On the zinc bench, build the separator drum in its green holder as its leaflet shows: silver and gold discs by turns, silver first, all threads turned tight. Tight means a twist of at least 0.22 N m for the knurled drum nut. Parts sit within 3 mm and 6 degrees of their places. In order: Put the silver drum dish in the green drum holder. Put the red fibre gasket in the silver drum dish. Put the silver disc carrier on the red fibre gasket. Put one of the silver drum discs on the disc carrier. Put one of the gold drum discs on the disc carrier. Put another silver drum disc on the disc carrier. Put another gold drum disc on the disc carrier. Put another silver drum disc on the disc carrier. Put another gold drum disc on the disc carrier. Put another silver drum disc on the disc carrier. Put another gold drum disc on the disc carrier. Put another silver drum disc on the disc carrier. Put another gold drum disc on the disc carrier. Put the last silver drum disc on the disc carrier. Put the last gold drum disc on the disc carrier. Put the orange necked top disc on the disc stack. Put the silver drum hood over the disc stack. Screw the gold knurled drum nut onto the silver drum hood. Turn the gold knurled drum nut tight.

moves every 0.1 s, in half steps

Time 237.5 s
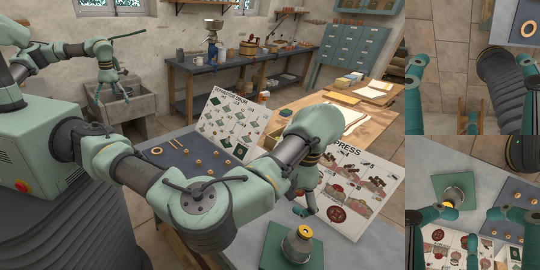C534 R554609334500600499453500588047t500468632i528516632m473516633e498569296 L390607487500600500596500471142t500582647i571459647m429459647e321557475

hold
hold
hold
hold
hold
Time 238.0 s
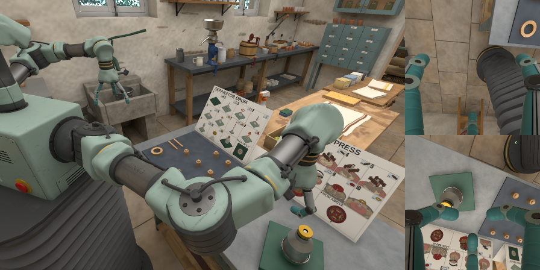C534 R553609335499600500453500588047t500468632i528516632m473516633e498569296 L390607487500600500596500471142t500582647i571459647m429459647e321557475

hold
hold
hold
hold
hold
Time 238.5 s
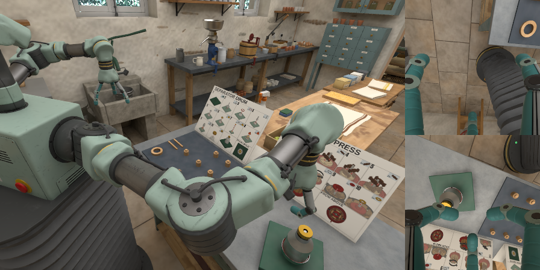C534 R553609335499600500453500588047t500468632i528516632m473516633e498569296 L390607487500600500596500471142t500582647i571459647m429459647e321557475

done
